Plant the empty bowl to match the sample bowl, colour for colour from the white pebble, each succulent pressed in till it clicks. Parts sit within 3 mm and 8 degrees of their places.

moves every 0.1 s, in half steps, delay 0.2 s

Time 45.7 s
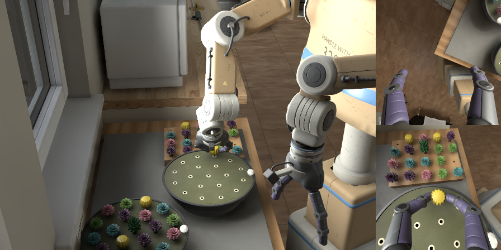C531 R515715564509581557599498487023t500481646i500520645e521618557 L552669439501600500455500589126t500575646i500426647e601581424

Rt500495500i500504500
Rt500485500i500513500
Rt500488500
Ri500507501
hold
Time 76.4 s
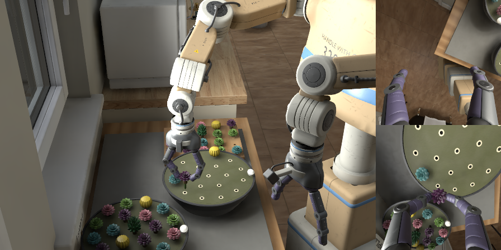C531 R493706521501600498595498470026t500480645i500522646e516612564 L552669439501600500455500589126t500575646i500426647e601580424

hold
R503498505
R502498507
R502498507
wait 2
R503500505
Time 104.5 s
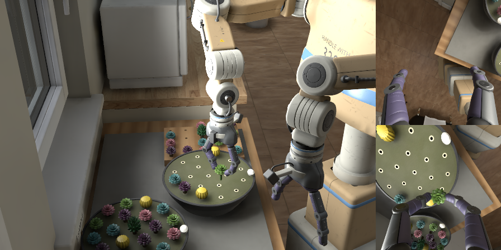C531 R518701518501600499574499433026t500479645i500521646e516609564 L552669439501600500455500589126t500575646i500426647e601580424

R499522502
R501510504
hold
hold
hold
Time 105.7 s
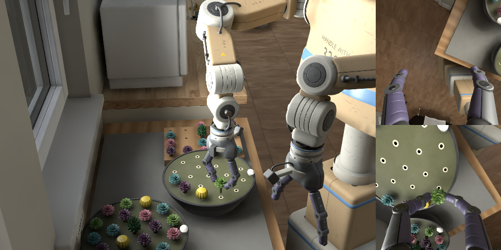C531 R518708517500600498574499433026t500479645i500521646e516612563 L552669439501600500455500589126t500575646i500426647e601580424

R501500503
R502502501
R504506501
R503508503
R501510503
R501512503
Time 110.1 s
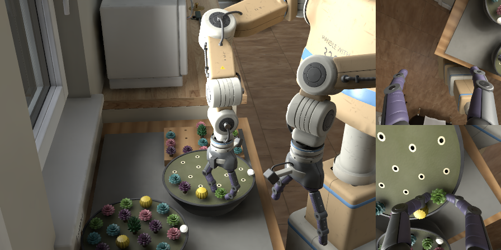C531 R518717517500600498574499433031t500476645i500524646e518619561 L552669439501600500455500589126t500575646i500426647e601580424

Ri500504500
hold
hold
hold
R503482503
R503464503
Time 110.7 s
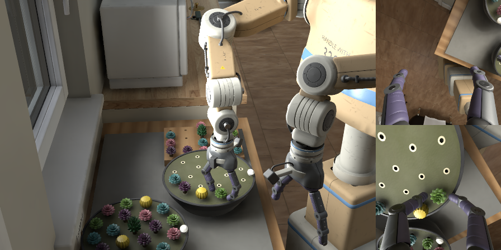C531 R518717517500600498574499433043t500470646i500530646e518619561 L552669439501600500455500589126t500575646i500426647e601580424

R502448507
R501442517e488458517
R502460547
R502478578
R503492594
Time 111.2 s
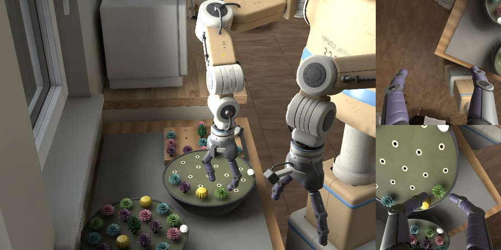C531 R518706519499600498574499433043t500470646i500530646e514610567 L552669439501600500455500589126t500575646i500426647e601581424

R502498599
R503498600
R506498599
R505498601e491492587
R505498596
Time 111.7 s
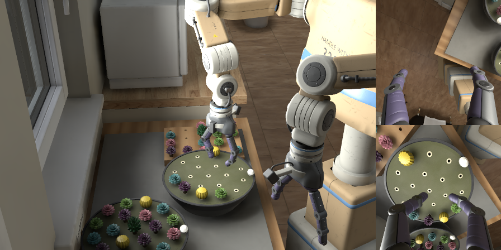C531 R518705545499600498574499433043t500470646i500530646e507609592 L552669439501600500455500589126t500575646i500426647e601581424

R505498596
R507500597
R506500599
R505498596
R504498598
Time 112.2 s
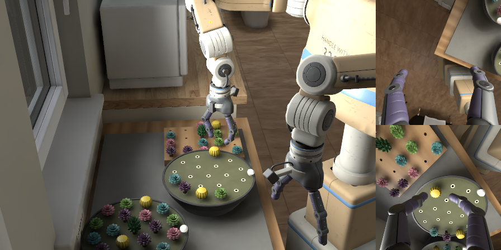C531 R519705575500600498574499433043t500470646i500530646e510609619 L552669439501600500455500589126t500575646i500426647e601581424

R504498598e548498598
R507498597
R505500596
R507516590
R506534580
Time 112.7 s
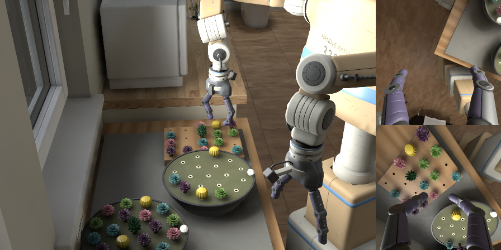C531 R520705599500600497574498433043t500470646i500530646e525609647 L552669440501600500455500589126t500575646i500426647e601580424

R503552549e528522524
R503566524e501526498
R502562507
R504550501
R504534499
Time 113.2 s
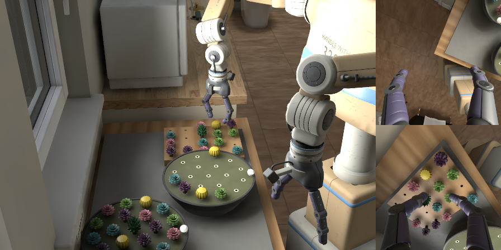C531 R520719614501600498574498433043t500470646i500530646e531615653 L552669439501600500455500589126t500575646i500426647e601580424

R504520499
R504508499
R503500499
hold
hold
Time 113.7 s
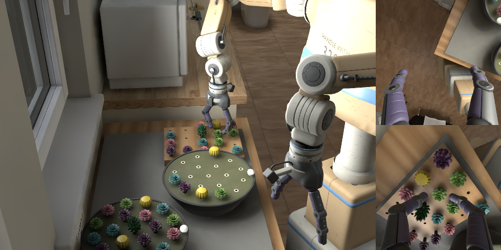C531 R521727614500600498574499433043t500470646i500530646e530617651 L552669439501600500455500589126t500575646i500426647e601580424

hold
hold
R503496497
R504496495
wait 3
R503502499
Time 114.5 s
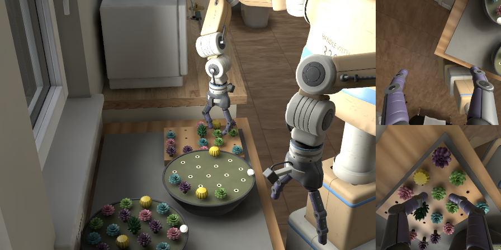C531 R521726613500600498574499433043t500470646i500530646e529618651 L552669439501600500455500589126t500575646i500426647e601580424

R503506499
R503508499
R503508499
R503508499
R503506499
R503502499
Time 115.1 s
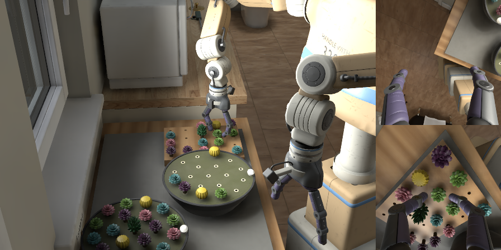C531 R521729613500600498574499433043t500470646i500530646e528619649 L552669439501600500455500589126t500575646i500426647e601580424

hold
hold
Rt500505500i500496500
hold
Rt500505500i500496500
Rt500505500i500496500
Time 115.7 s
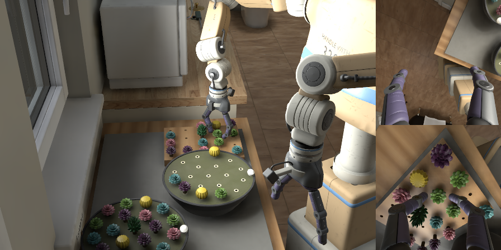C531 R521730613500600498574499433039t500472646i500528646e528619649 L552669439501600500455500589126t500575646i500426647e601580424

Rt500505500i500496500
Rt500505500i500496500
Rt500504499i500494499
Rt500513495i500479493
Rt500522490i500467485
Rt500524489i500464482
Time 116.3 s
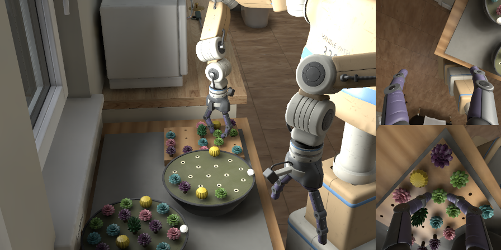C531 R521730613500600498574499433029t500478646i500524647e528619649 L552669439501600500455500589126t500575646i500426647e601580424

Rt500525488i500463481
Rt500525489i500463482
hold
R502496501
R502486501
R503474499
R503460499
R503448499
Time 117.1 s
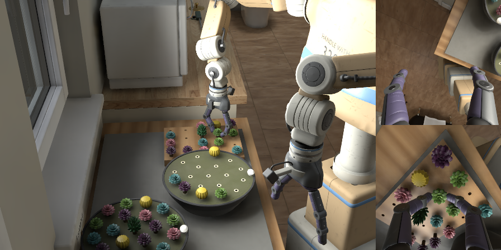C531 R521728613500600498574499433026t500480645i500523646e529618650 L552669440501600500455500589126t500575646i500426647e601580424

R501436496
R500424494
R493418481
R486420466501498498500
R474436445
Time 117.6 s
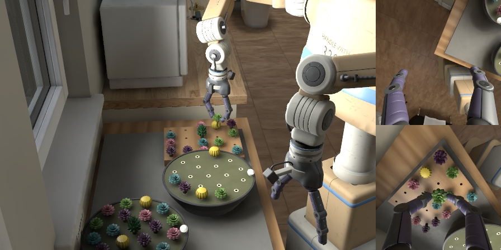C531 R520710611499600497574499433026t500480645i500523646e533613655 L552669440501600500455500589126t500575646i500426647e601580424

R464458430502496501500
R459478419
R459492418501498498500
R463496414501496498500e444488415
R463498414e449484410
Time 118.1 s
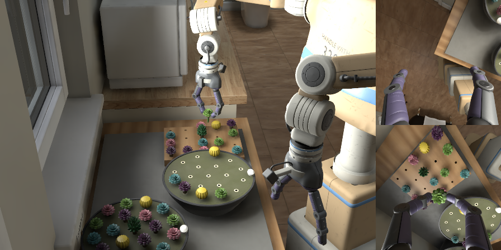C531 R509700593500600498576499435026t500480645i500523646e519610639 L552669439501600500455500589126t500575646i500426647e601580424

R459496418499498502500
R459496418499496502500
R459496418
R457498417499498502500
R457498417497496501500
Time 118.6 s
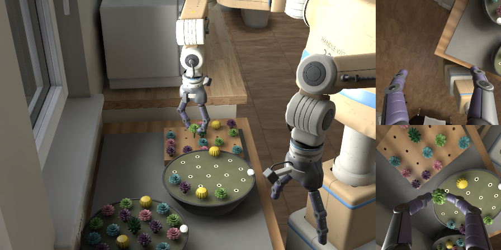C531 R496700567501600499578499437026t500480645i500523646e509608615 L552669439501600500455500589126t500575646i500426647e601581424

R461498420
R465500426499498502500
R472504438
R481518460
R492532485
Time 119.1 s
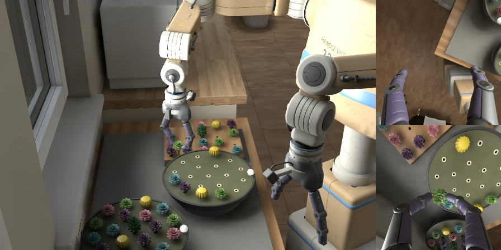C531 R487701549501600498579498439026t500480645i500523646e507610592 L552669439501600500455500589126t500575646i500426647e601581424

R499530497
R502518501
R503508503
hold
hold
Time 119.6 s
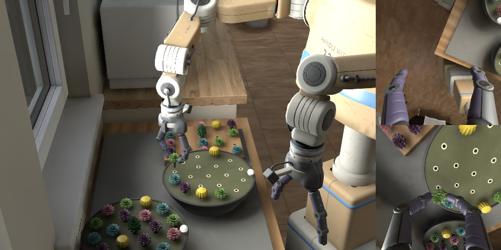C531 R485708546500600498579499439026t500480645i500523646e508614588 L552669439501600500455500589126t500575646i500426647e601581424

hold
hold
hold
R503498503
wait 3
R502498501
R502502501
R503506503
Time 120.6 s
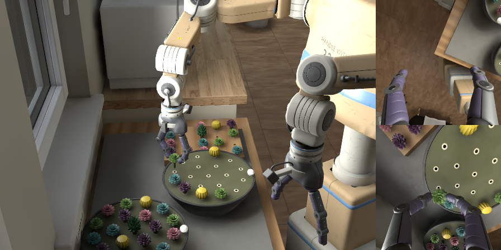C531 R485708546500600498579499439026t500480645i500523646e508614589 L552669439501600500455500589126t500575646i500426647e601581424

R503510503
R504512501
R504512501
R501510503
R501508503
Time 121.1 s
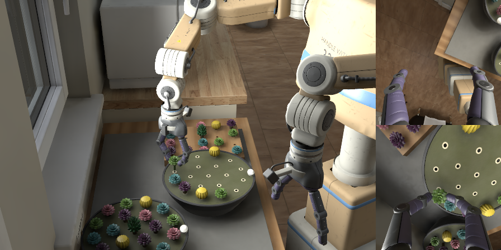C531 R485711546500600498579499439026t500480645i500523646e508616588 L552669439501600500455500589126t500575646i500426647e601581424

R504504501
hold
hold
hold
R502502501
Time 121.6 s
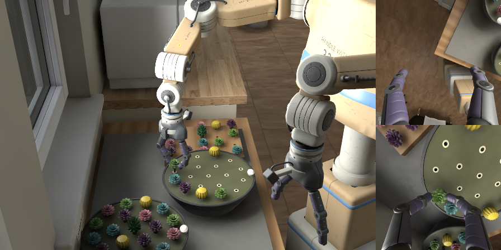C531 R485713547500600498579499439026t500480645i500523646e508617588 L552669439501600500455500589126t500575646i500426647e601581424

R502506501
R504510501
R503510503
R503508503
R504506501
R504504499
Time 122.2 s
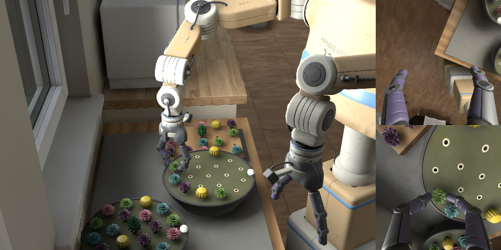C531 R485716547500600498579499439026t500480645i500523646e508619587 L552669439501600500455500589126t500575646i500426647e601581424

R504504501
R504506501
hold
R504506501
hold
